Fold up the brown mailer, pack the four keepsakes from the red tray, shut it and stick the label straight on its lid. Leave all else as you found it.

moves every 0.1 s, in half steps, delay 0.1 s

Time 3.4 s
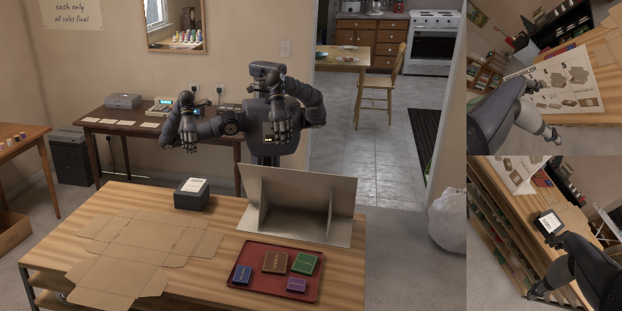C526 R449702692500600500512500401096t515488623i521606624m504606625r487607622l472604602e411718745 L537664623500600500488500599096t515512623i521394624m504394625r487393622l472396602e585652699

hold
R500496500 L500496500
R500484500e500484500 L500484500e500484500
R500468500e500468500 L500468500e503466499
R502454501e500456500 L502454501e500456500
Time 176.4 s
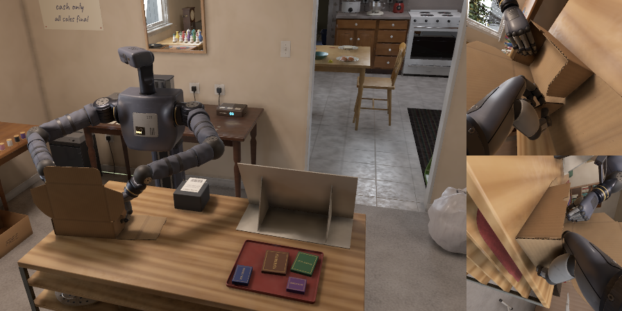C526 R328734596493579440599497485015t515535623i520565625m504565625r487565621l473566609e270688696 L385732580495594466599500484000t517465607i520451605m506451565r490458556l478458551e475681635

R501500498529494496500
R501500498528500497500i500495499
R501502498528500497500i500495498m501499500
R499504497529500496500e520486470
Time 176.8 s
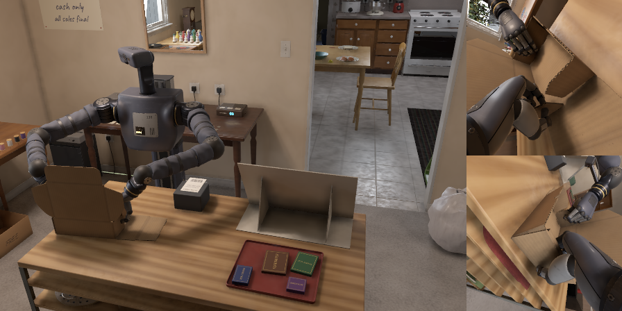C526 R329734597499591458599495488014t515535623i521564625m504564624r487565621l473566609e274687690 L385732580495594466599500484000t517465607i520451605m506451565r490458556l478458551e475681635

R498504499529500496500i500495498 Le500500500
R497502498529500496500m500499500
R498504496531500497500
R498506496534500496500i500494499
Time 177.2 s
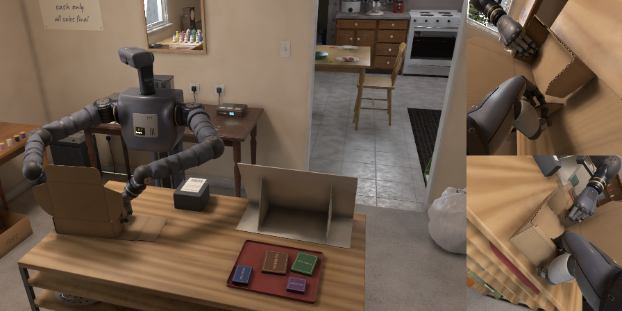C526 R329734598503597478599494488013t515535623i520564624m505563624r487565621l473566609e278685684 L385732580495594466599500484000t517465607i520451605m506451565r490458556l478458551e475680635

R498506496531500497500
R498504496520500499500
Rm499500500
Rt501501500
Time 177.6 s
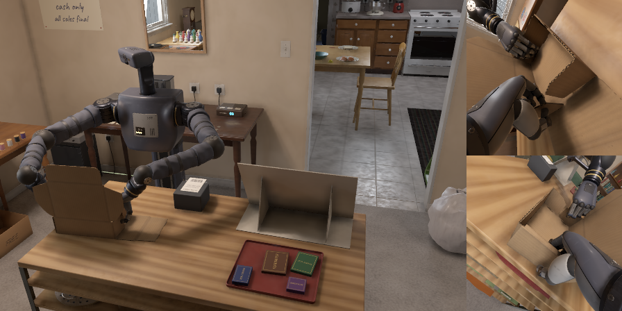C526 R329735598505600496599494487013t515535623i520563625m505563624r487565621l473566609e285684676 L385732580495594466599500484000t517465607i520451605m506451565r490458556l478458551e475680635

hold
Rt500496501i500499500m500498501r500497501l500497500
Ri500501500m500497501l500496500
R496504499t499497501m500501501r500495500l500496500
Rt501512497i500494499m500499499
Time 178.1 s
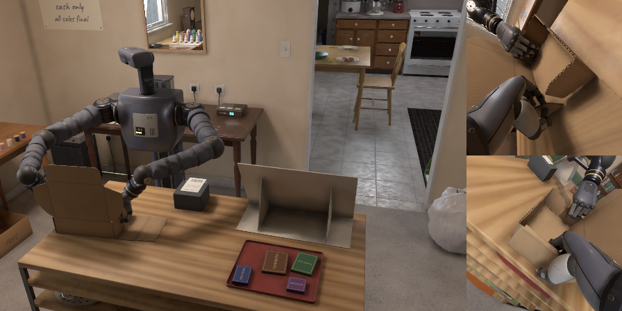C526 R329735598505600496599494487016t515532624i520564625m504563625r487562622l473564609e286684676 L385732580495594466599500484000t517465607i520451605m506451565r490458556l478458551e475680635

R495506497t502525490i500487496m501495497r501496499
R494504498t504531485i500482494m501491496r501494498
Rt503525487r501495498
Rt503523489i499484494m500493498l500499500
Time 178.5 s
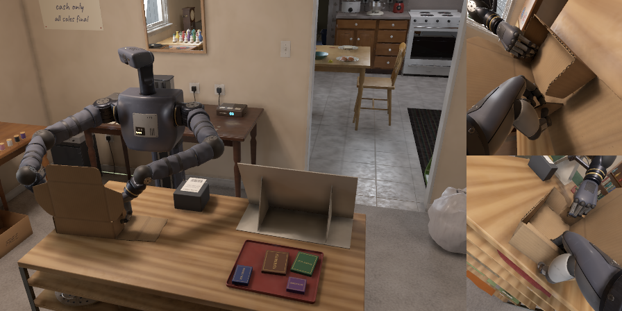C526 R328735599505600496599495487004t516542621i521561624m504561624r488560622l473562609e285684676 L385732580495594466599500484000t517465607i520451605m506451565r490458556l478458551e475680635

Ri499483494l500498500
hold
Rt503524488i499482493m500492497l500498500
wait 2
R498504499486502503500
R499502502469502506500
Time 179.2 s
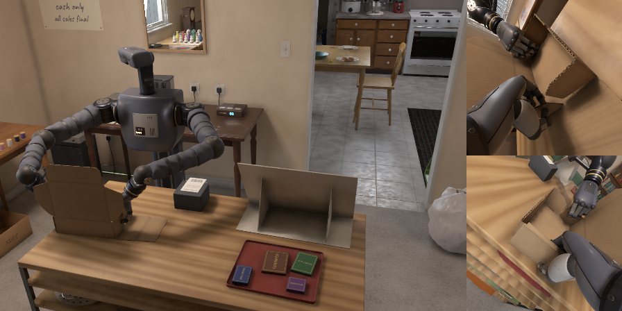C526 R328735599505600496599495487003t516542622i520560625m504560624r488559621l473559609e285684677 L385732580495594466599500484000t517465607i520451605m506451565r490458556l478458551e475680635

R499500504462500506500
R499502504462500506500m501491496e458502549
R498502503463502509500
R498502503463502509500
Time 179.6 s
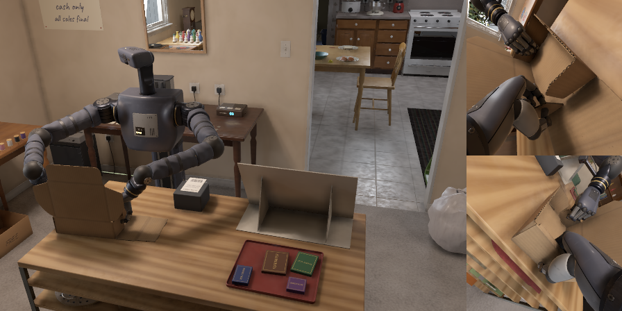C526 R328735599500596472599496488003t516542622i520560625m504560625r488559621l473559609e277685685 L385732580495594466599500484000t517465607i520451605m506451565r490458556l478458551e475680635

R498502503464500507500
R499502502465500506500
R499502502465500506500
R499504502468500505500
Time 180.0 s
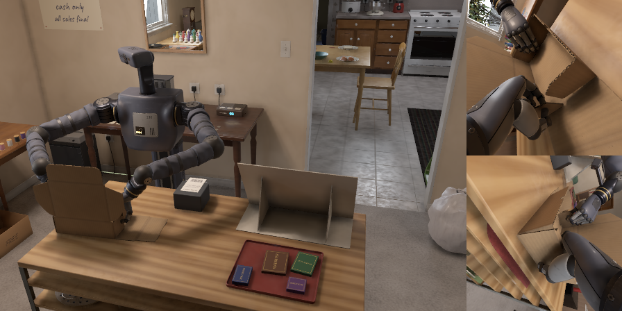C526 R328734599495586449599499488003t516542622i520560625m504560625r488559621l473559609e271686694 L385732580495594466599500484000t517465607i520451605m506451565r490458556l478458551e475680635

R497506501476500503500e486504524
R496510499
R496516499t499527487i500484494m500492496l500499500
R496522499492498502500
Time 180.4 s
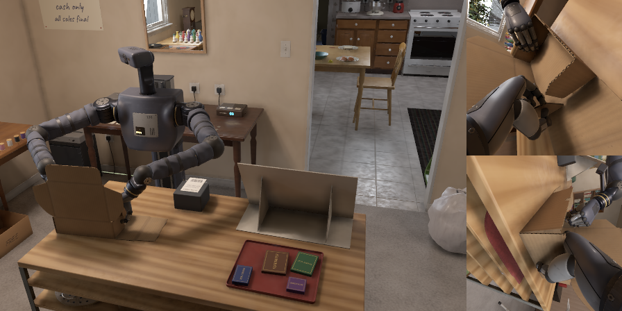C526 R329734599492578438599500487003t519540622i520559624m504559624r488558621l473559609e269687697 L385732580495594466599500484000t517465607i520451605m506451565r490458556l478458551e474680635

R497526498
R497530498
Rt501529485m501493497l500499500
hold
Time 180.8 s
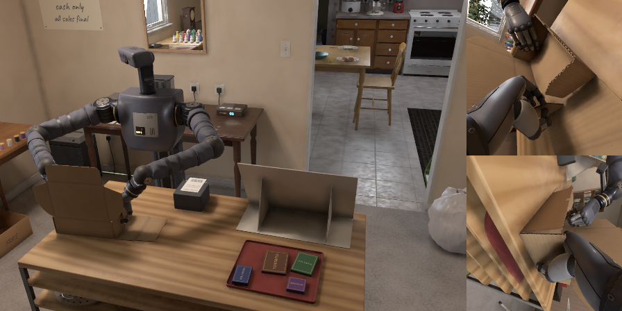C526 R329734599492578438599500487003t518540623i522558625m504558624r488558621l473558609e269687697 L385732580495594466599500484000t517465607i520451605m506451565r490458556l478458551e474680635

hold
Rt500515494i499492497m500496499r500499500 Lt503481489i503514489r500499499
Rt499500500i500499500m499500500r500499500l500501500
Rt500499500i500501500m499501500r500502500l500502500
R494530498492498502500t500498500i500503500m500503500r500503500l500503500
Rt500497500i500504500m500504500r500505500l500504500
Rt499491500i500508500m500508500r500508500l499511500
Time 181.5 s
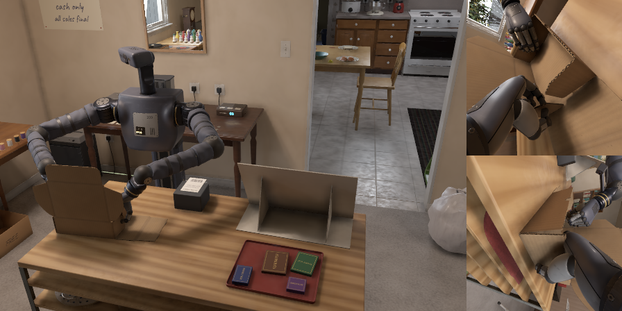C526 R329734599493577437599499487009t519537623i522561625m504561625r488561621l473560609e269687697 L385732580495594466599500484000t517465607i520451605m506451565r490457556l478458551e474680635

Rt497488500r500507500l500509500
Rt497491501l500507500
Ri499501501m500502501r500502501
hold
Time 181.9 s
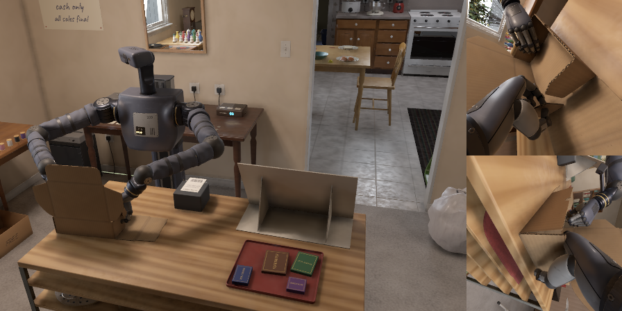C526 R329734599493577437599499487028t516525624i522569625m504568625r488569621l472571609e269687697 L385732580495594466599500484000t517465607i520451605m506451565r490457556l478458551e474680635

Ri499500500
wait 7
R493528500t499505500i500495500m500494500r500494500l500495500
R493524500
R493520500t500505500i500495500m500494500r500494500l500495500
R494516498t500505500i500495500m500494500r500494500l500495500
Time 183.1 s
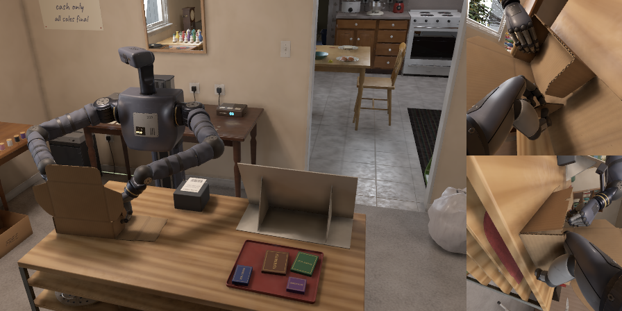C526 R329734599492577437599499487021t515528625i521565625m504564626r488564622l472568609e269687697 L385732580495594466599500484000t517465607i520451605m506451565r490457556l478458551e474680635

R494516498t500504500i500495500m500494500r500494500l500495500
R496514499t500505500i500495500m500494500r500494499l500495500
Rt500505500i500499500m500499499r500494499l500495500
Rt500505500r500499499l500495500
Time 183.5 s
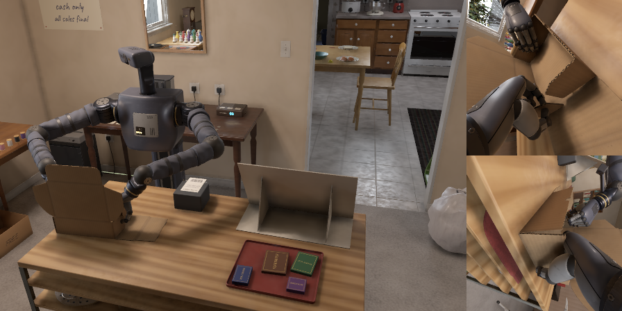C526 R329734599492577436599500487011t515534625i521560626m504559626r488558622l472561609e269687698 L385732580495594466599500484000t517465607i520451605m506451565r490457556l478458551e474680635

Rt500505500i500501500l500495500
Rt500505498i500496499m500497499r500498499
Rt502518493i500488496m501493498r500497499
Rt503529486i499482493m501490496r500495498l501497499 Lt502486492i502511492
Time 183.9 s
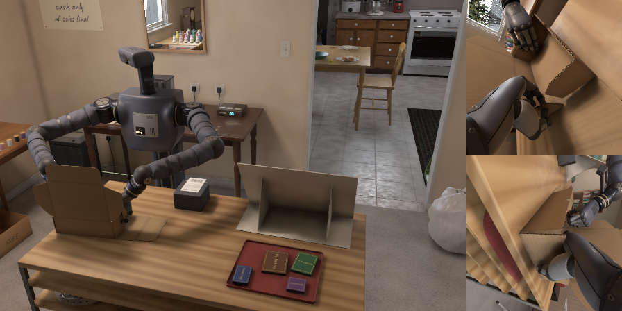C526 R329734599492577436599500488007t515537625i521560626m504559625r488558622l472557610e269687698 L385732580495594466599500484000t517465607i520451605m506451565r490457556l478458551e474680635

Rt504532483i499482492m501490495r501494498l501497499 L501512498t501495498i501504498m500501500
Rt504532483i499482492m500490495 L501508498t500501500i500499500m500500501
L501502498t500502500i499498501
L501498503t500504500i498496501
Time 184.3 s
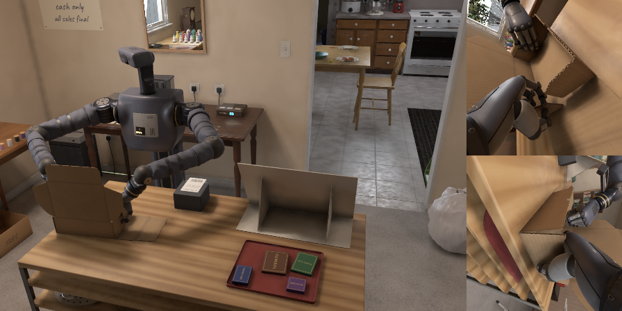C526 R329734599492576436599500488003t516539624i522557625m504557625r488556622l472556609e269687698 L385732580495594466599500484000t517466607i521452605m506451565r490457556l478458551e475680635

L502496526502502501500t500505501i499495501
L506494549500504500500t500510500i498484501m500503503r500502504l500502504
L509494562500506500500t499514500i498480501m500504505r500501503l500501503
L511494560t499510500i498484501m500502503r500502506l501502505
